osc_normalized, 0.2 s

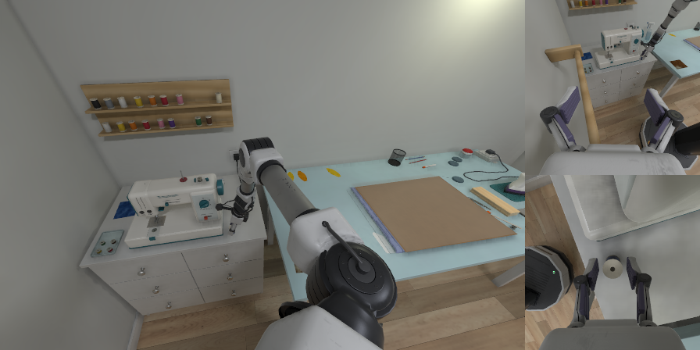R 562 -470 37, 30 17 -94, 50 -86 0, 45. L 514 356 501, 41 -84 -35, -90 -42 -4, 96. Camera 105 -70 844, 44 -64 -63, -82 -57 0

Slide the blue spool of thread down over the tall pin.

[-0.003, 0.000, -0.004, 0.002, 0.006, 0.000, 0.07, 0.000, 0.000, 0.000, 0.000, 0.000, 0.000, -1.00]
